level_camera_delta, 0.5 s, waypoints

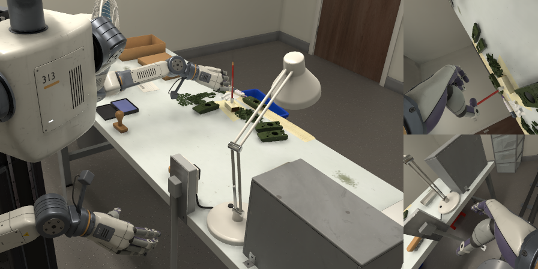R -125 766 862, 34 52 78, 84 20 -50, 96, tips 15 -12 123, 21 106 124, 4 106 125, -13 107 122, -28 104 102. L 114 739 1634, 55 40 73, -79 -4 61, 27, tips 16 -17 106, 16 -76 107, 6 -43 74, -10 -40 66, -22 -39 60. Base. Camera 870, 2 51 86, 100 -4 0

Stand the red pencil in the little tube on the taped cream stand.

R500500500 L487474483500500500501t500500500i500501500m500500500r500500500l500500500 B500500500
